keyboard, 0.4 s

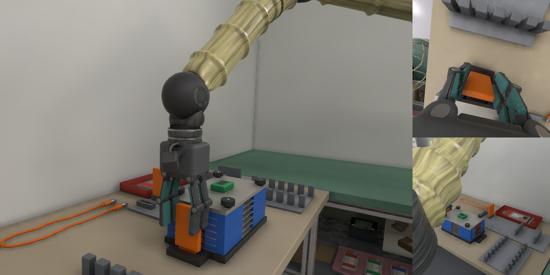R -36 221 509, 1 100 0, -85 1 52, 55. Base. Camera 1130, 0 13 99, 100 -3 0

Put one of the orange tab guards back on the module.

> f7 x9
